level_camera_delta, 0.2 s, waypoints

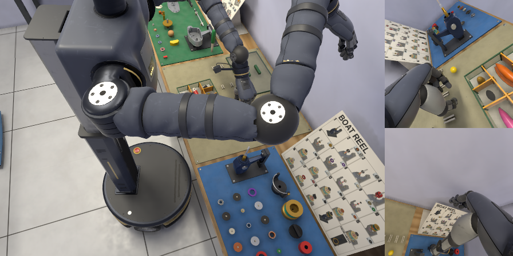R 362 482 556, 0 100 0, 100 0 0, 96, tips 15 -12 123, 21 106 124, 4 106 125, -13 107 122, -28 104 102. L 227 913 684, 0 100 -1, -35 1 94, 12, tips 15 -28 124, 15 -67 125, 6 -43 73, -10 -40 65, -22 -39 59. Base. Camera 1764, 2 85 53, 100 -3 0

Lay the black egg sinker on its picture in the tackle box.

R499499501500500500500t500500500 L520499516500463500502t500502500i500500500m500500501r500500501l500500501 B501500500
